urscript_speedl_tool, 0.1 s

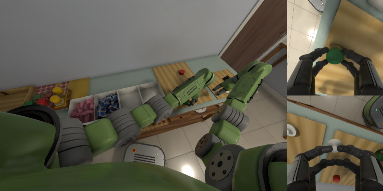R 533 583 410, -13 97 18, -82 0 -57, 8, tips 18 -12 130, 18 12 130, -18 6 127, -18 -6 128. L 318 624 354, 0 100 2, -61 -1 79, 33, tips 19 24 148, 18 -24 148, -18 -25 148, -18 24 148. Base. Head 9 57. Camera 661, 0 84 54, 100 0 0

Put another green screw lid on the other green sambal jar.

speedl(in_tool([-0.017, 0.011, 0.005, 0.00, 0.00, 0.00]), a=5) # right
rq_move(255) # right
set_thumb([0.000, 0.000, 0.000]) # right
set_index([0.000, 0.000, 0.000]) # right
set_middle([0.000, 0.000, 0.000]) # right
set_ring([0.000, 0.000, 0.000]) # right
speedl(in_tool([0.008, 0.008, -0.010, 0.00, 0.00, 0.00]), a=5) # left
rq_move(222) # left
set_thumb([0.001, -0.059, -0.019]) # left
set_index([0.000, 0.070, -0.028]) # left
set_middle([0.000, 0.069, -0.028]) # left
set_ring([0.000, -0.080, -0.028]) # left
set_base([0.000, 0.000, 0.00])
set_head([0.00, 0.00])
